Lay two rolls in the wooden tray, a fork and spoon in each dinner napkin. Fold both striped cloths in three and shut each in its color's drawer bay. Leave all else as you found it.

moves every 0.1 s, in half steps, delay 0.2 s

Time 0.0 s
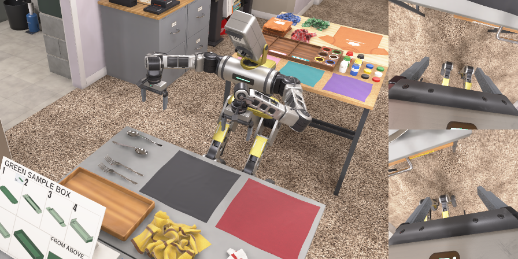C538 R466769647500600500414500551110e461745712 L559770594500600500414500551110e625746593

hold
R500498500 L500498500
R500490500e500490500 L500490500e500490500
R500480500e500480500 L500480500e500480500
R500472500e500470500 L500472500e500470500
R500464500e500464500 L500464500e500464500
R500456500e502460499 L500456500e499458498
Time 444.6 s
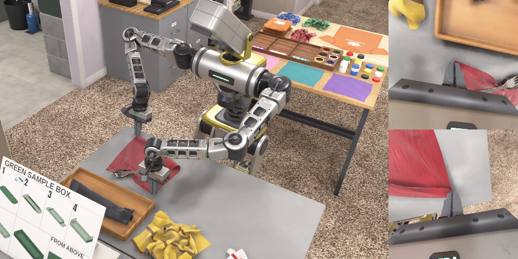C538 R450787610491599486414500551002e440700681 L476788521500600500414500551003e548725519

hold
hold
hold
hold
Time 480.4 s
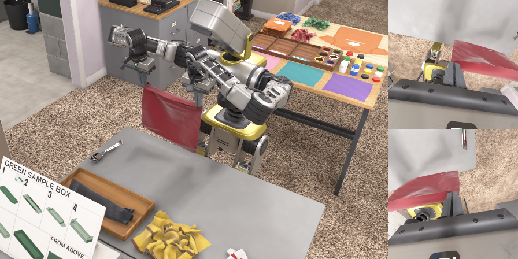C538 R460715599508599515414499551002e429687652 L516714566509599514414500552003e560679509

hold
hold
hold
hold
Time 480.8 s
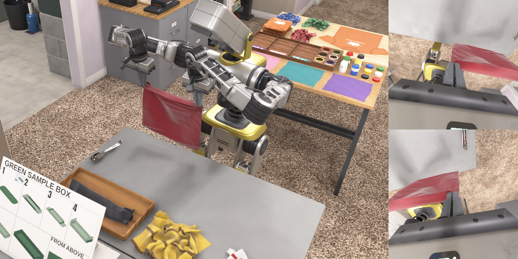C538 R460715599508599515414499551002e429687652 L516714566509599514414500552003e560679509

hold
hold
hold
hold
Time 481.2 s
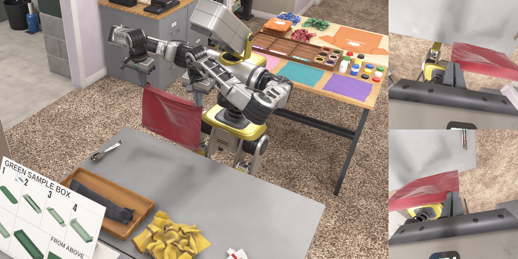C538 R460715599508599515414499551002e429687652 L516714566509599514414500552003e560679509

hold
R497508497 L499510496
R497520494499500501500 L497522494497500500500
R493532490496500501500 L495532489496500501500
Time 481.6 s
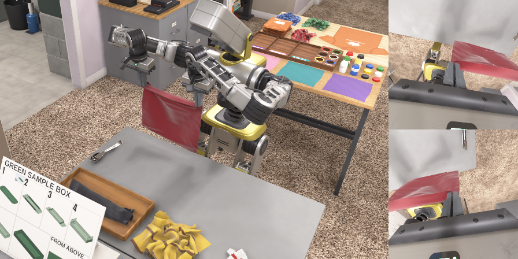C538 R460715599508599515414499551002e429687652 L516715566509599514414500552003e560679509

R492538486494500503500 L492538486494500503500
R489542483493500504500 L489542483494500503500
R488542478493500504500 L488540478494500505500
R487538477493500504500 L485538476494500505500
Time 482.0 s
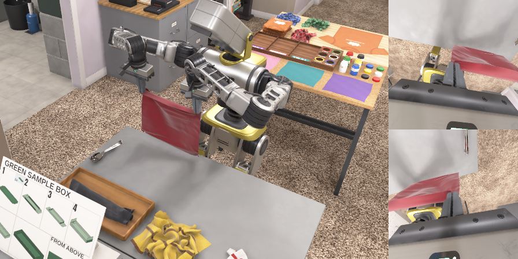C538 R458723596506599511414500551002e429690653 L514723563508599511414501552003e560683508

R485536476494500505500 L485536476493500504500
R484534474494500505500 L484534474493500504500
R482534473493500504500 L484534471494500503500
R482534473493500504500 L482532470494500503500
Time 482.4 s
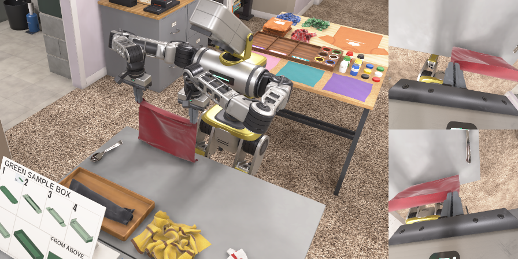C538 R455732590503600507414499551002e428693652 L511731558504600506414501552003e561687506

R482534473494500503500 L482532470493500504500
R482532473494500503500 L484532471
R482532473496500504500e497500491 L484534471496500504500
R484534471496500504500e496504490 L485534473494500503500
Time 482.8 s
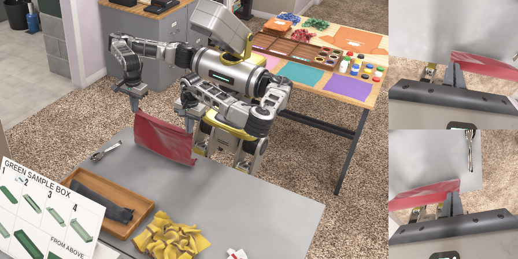C538 R451739584501600502414500551002e428695651 L507739551502600502414501552003e562690505

R484534471494500503500e497508489 L485534473496500501500
R484534474 L482534473497500503500
R484534474497500503500 L485536473497500503500
R482534473497500503500 L485534473496500501500
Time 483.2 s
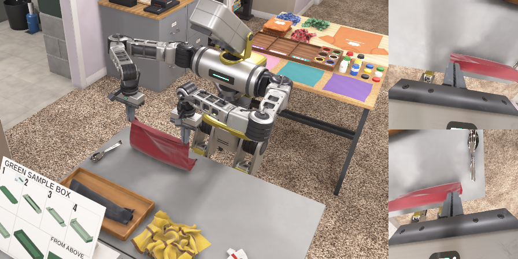C538 R447747578500600499414500551002e427696647 L503747545500600499414501552003e563694505

R482534473497500503500 L484534471496500501500
R482534473497500503500 L484534471497500503500
R482534473497500503500 L485534470497500503500
R482532473496500501500 L484534471
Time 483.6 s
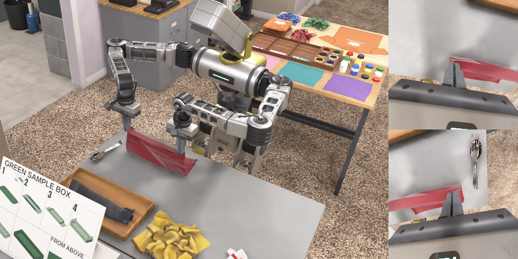C538 R443754572498600498414499551002e427699643 L500754539499600496414501552003e563698505

R481534474496500501500 L484534471496500501500
R481534474 L485534473
R482532473 L485532473
R482532473500500503500 L484532471499500501500
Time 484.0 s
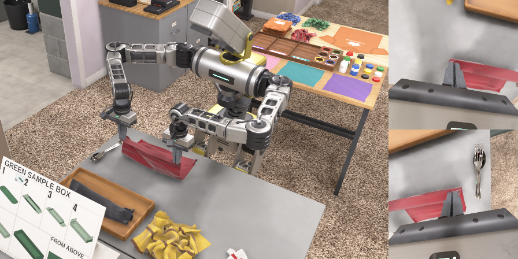C538 R440762566497600495414500551002e426702639 L496762533498600494414501552003e563702505

R484534474 L484534471
R484534474499502501500 L484534471
R481534474 L484534471e493510504
R481534474500500500500 L485534473
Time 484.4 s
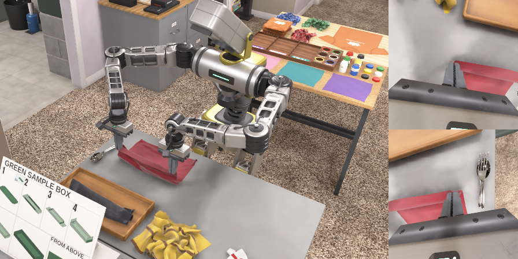C538 R436769560496600495414500551002e427705633 L492769526497600494414501552003e562706506

R482532473 L484532474501500499500
R482532473503500500500 L484534474
R481534474504500499500 L484534471501498499500
R482534473 L484534471503498497500
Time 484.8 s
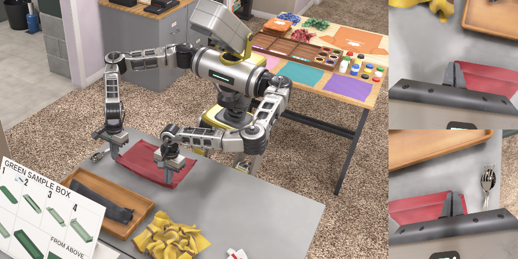C538 R432777554497600496414500551002e428708627 L489777521498600495414501552003e559709507

R482532473501500499500 L484534471503500497500
R481530471504500499500 L485532470503500497500
R482530473504500499500 L484528471504500499500
R485524478504500499500 L487524474504500499500
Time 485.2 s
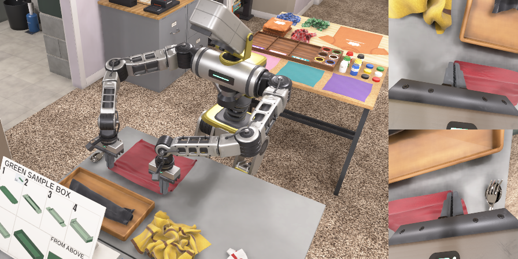C538 R429784547499600498414500551002e430712618 L485784514500600497414501552003e556713510

R489516486 L491516484
R493508493 L495508491501500499500
hold
R500500500
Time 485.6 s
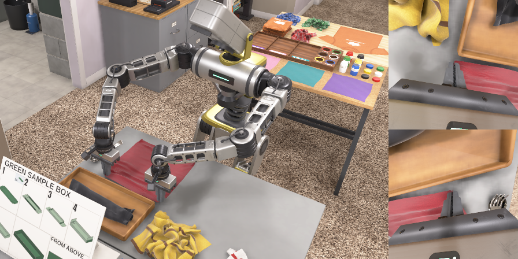C538 R426788544500600500414500551002e432714613 L483788510500600500414500552003e553716512

hold
hold
L501498499
R499500501500500500514
R499500501500500500505
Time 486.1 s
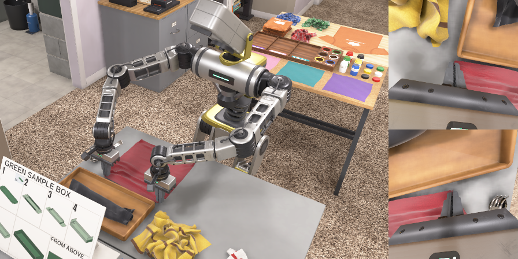C538 R426788544500600500414500551002e432714613 L483788510500600500414500552003e553716512

R499500501
R500500500500500500497
hold
R500500500500500500505
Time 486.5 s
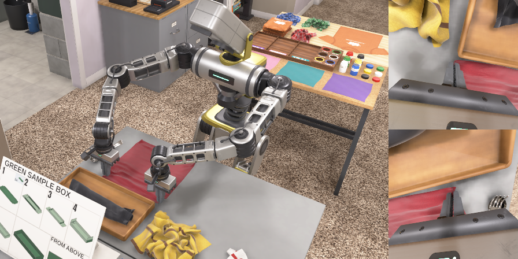C538 R426788544500600500414500551002e432714613 L483788510501600500414500552003e553716512

R500500500500500500508
R499500501
R496500501500500500507
R496502501
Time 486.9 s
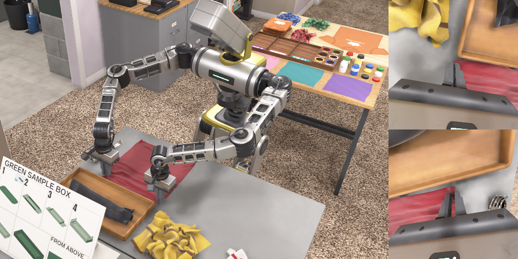C538 R426788544500600500414500551009e432714613 L483788510501600500414500552003e553716512

R497502500500500500504
R499500501
R499500501
hold
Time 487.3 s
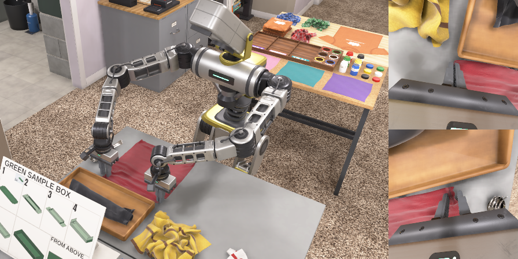C538 R425789544500600500414500551020e432714613 L483788510501600500414500552003e553716512

hold
hold
R500484500500500500504 L500500500501500501500
R497466503500500500505 L500500500503500506500
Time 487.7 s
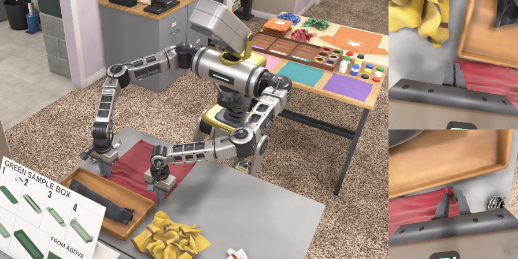C538 R425789544500600500414500551020e432714613 L483788510501600500414500552003e553716512

R488450517e487468518 L500500500505500511500
R482446531 L500500500509500516500
R483460552 L501500501512500519500
R484476567 L501498501514500520500e539506483
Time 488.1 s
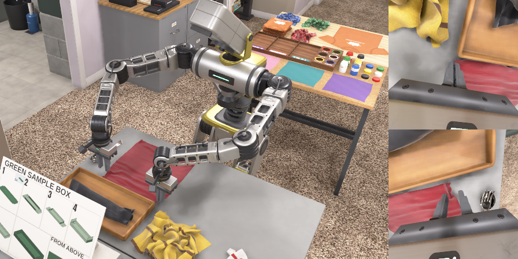C538 R423779548499600500414500551025e430708618 L483788510493600504415492551003e557717510

R489486576 L500498500511500520500
R494492578501500499506 L500498500511500520500
R496500578 L500500500512500519500
R502508578501500499496 L500498500512500519500
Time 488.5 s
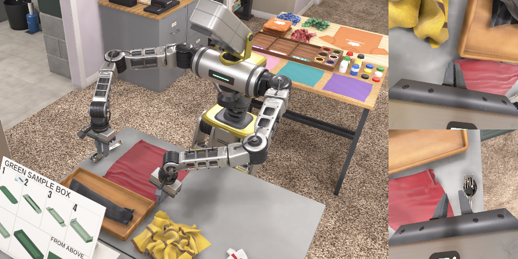C538 R420775564500600500414500551031e427706634 L483788510478597513417474550003e566719507

R506518574 L500498500512500519500
R508526567 L500498500511500517500
R504532543 L499498499507500513500
R501536516 L500500500505500509500
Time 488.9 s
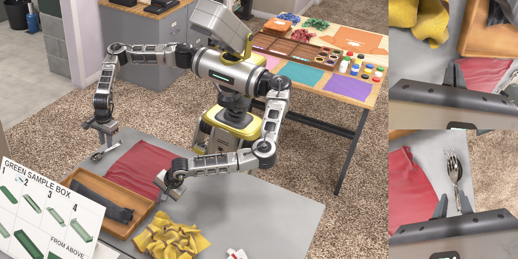C538 R421778580500600500414500551027e428705649 L483787510465591521422459547003e573723505

R500524503
hold
hold
R500504500499502501500
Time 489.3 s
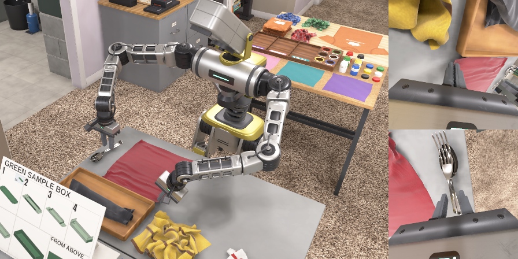C538 R422784582500600501414500551027e428707650 L483787510461589524424455546003e575724505

R500510500500502500503
R501516499500504500500
R503518497500504500495
R503516500500504500500
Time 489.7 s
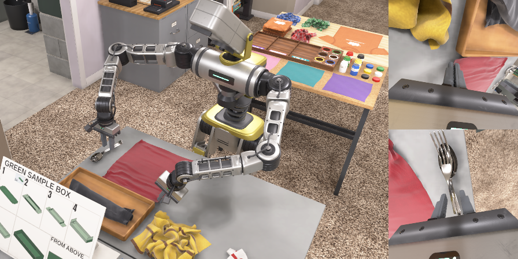C538 R422785582500600500415500553030e428707650 L483787510461589523424455546003e575724505

R503512500
R501506499
hold
hold
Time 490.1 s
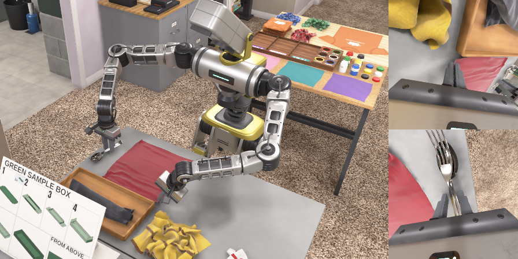C538 R422788582500600500416500554026e428708649 L483787510461589523424455546003e575724505

R500500500500500500492
hold
hold
hold
R500500500500500500492
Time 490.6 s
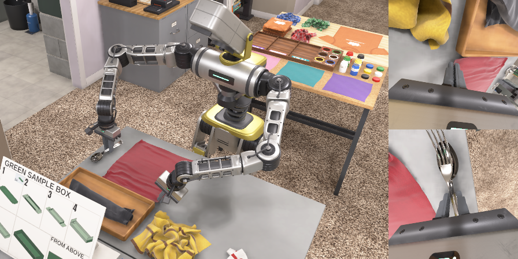C538 R422788582500600500416500554018e428708649 L483787510461589523424455546003e575724505

hold
R500500500500500500495
R500500500500500500491
hold
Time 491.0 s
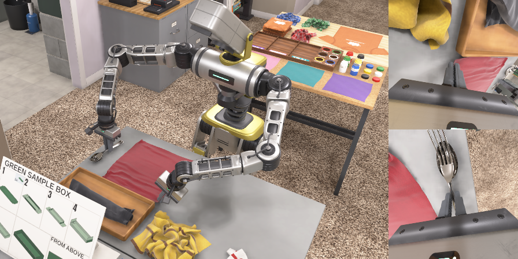C538 R422788582500600500416500554008e428708649 L483787510461589523424455546003e575724505

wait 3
R500488500
R501474499500502500500
R504460493500508500500
R512458489500516500500
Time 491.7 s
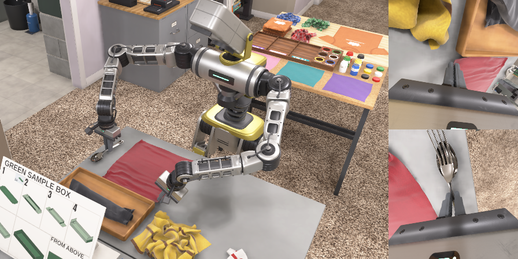C538 R422787582500600500416500555007e428707650 L483787510461589523424455546003e575724505

R522468482500524500500
R526482475500530500500
R529490473500534500500
R531494471500534500500
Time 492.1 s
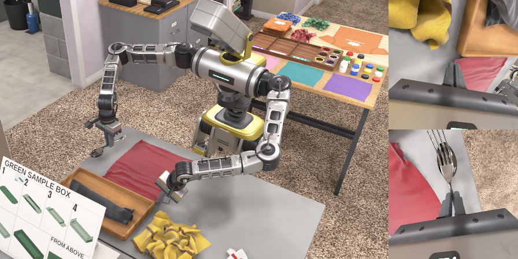C538 R426779579500600500425500566007e427706648 L483787510461589523424455546003e575724505

R531494471500534500500
R530496474500534500500
R530496474500534500500e498498472
R532498473499534501500
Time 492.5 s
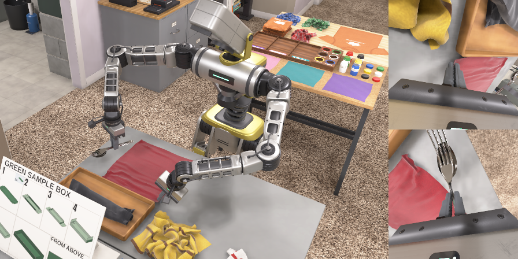C538 R432778572500600501445500583007e427707642 L483787510461589523424455546003e575724505

R533498471499534501500
R535498473500536500500
R535500473500536500500
R535500473500534500500
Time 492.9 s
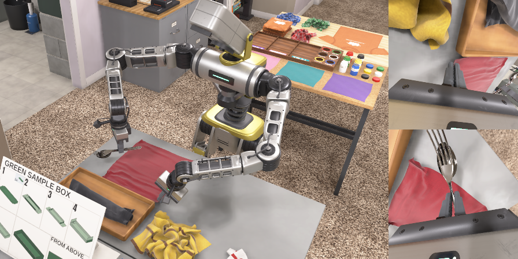C538 R439777566500600500469500595007e427708635 L483787510461589523424455546003e575724505

R536500471500534500500
R536500471500534500500
R536502471500534500500
R536502471499534501500
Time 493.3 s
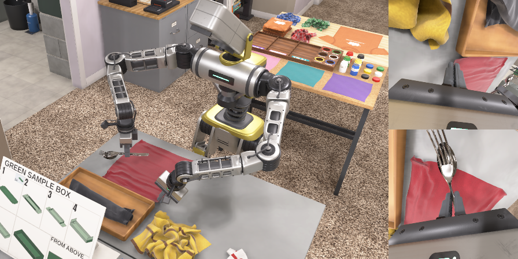C538 R447777560500600501495499600007e428710627 L483787510461589523424455546003e575724505

R539502471499534501500
R540502470499534499500
R540504470500536500500
R539508471500534500500
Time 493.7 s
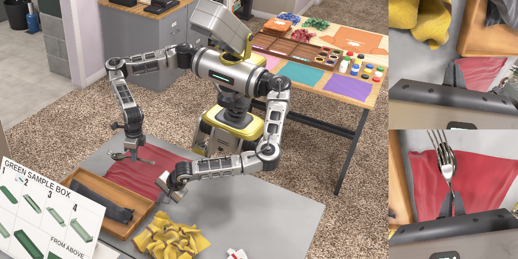C538 R456778554500600500521500598007e430712619 L483787510461589523424455546003e575724505

R538518473500530500500
R533528477500526500500
R524532485499520501500
R513526490499512501500
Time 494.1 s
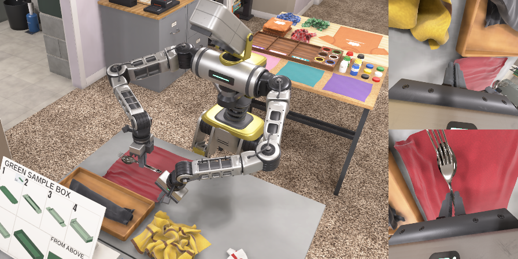C538 R464781548500600501545499589007e433715611 L483787510461589523424455546003e575724505

R507514496
hold
R500500500500500500500
hold
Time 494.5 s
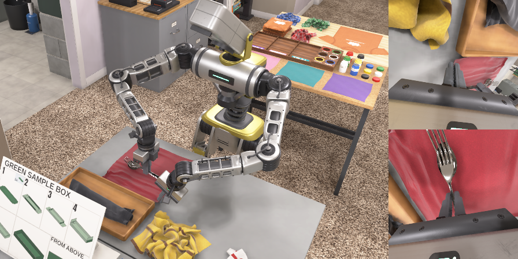C538 R467786546500600500551500586007e435717609 L483787510461589523424455546003e575724505

hold
R499502501
hold
R497504500
R499506499
R500506500
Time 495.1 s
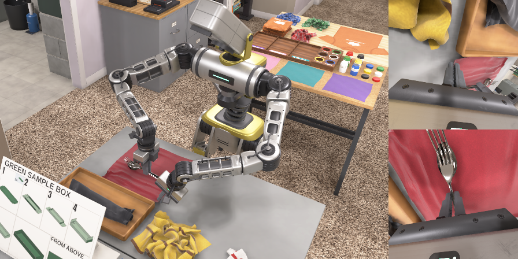C538 R467786546500600500551500586007e435718609 L483787510461589523424455546003e575724505

R500504500
hold
hold
hold
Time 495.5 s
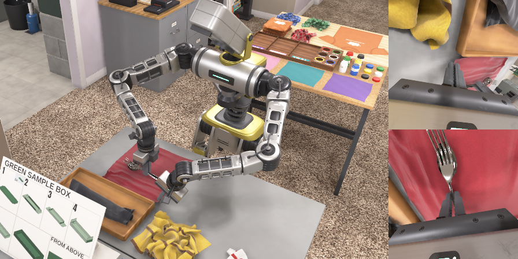C538 R467787546500600500551500586007e435718609 L483787510461589523424455546003e575724505

R500500500500500500514
R500500500500500500504
R500500500500500500503
hold
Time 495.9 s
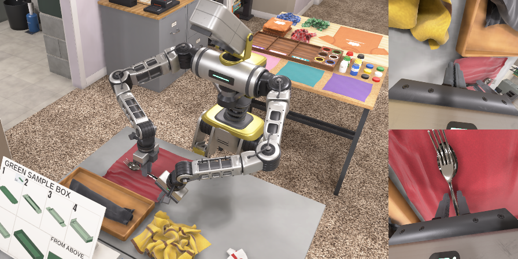C538 R467787546500600500551500586012e435718609 L483787510461589523424455546003e575724505

hold
hold
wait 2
R500484500 L500500500499500499500
R500468500e494478500 L500500500497500497500
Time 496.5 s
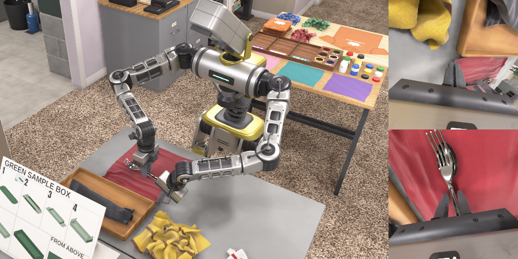C538 R467787546500600500551500586022e435718609 L483787510461589523424455546003e575724505

R494452500500496500500 L500500500496500493500
R490444501500490500505 L500500500495500491500
R482456501500480500500 L500500500495500491500
R472476502501472499500 L500500500495500491500
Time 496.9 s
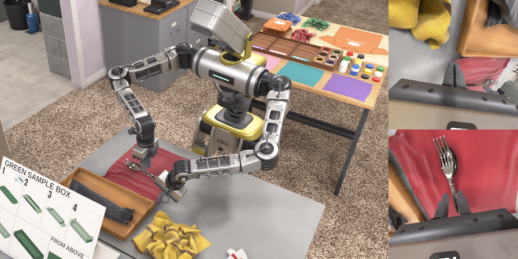C538 R466778546500600500548500588025e433713610 L483787510465591521422460547003e572723506

R467488500501468499500 L500502500495500491500
R466490499500468500500 L499502501496500493500
R466492499500468500500 L500500500497500494500
R469494499500466500500 L500498500496500496500
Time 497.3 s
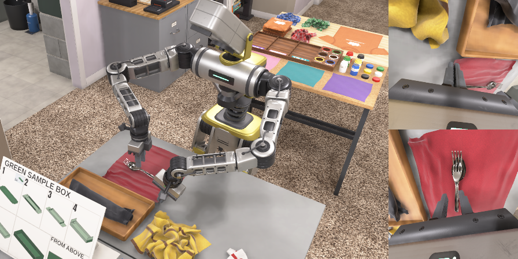C538 R459774546500600500527500596027e432710612 L483788510471594517419466549003e569721506

R467494500500466500500 L500500500496500496500
R467494500500468500504 L500502500497500494500
R466496499500468500500 L500502500497500494500
R469498499500466500497 L500500500497500494500
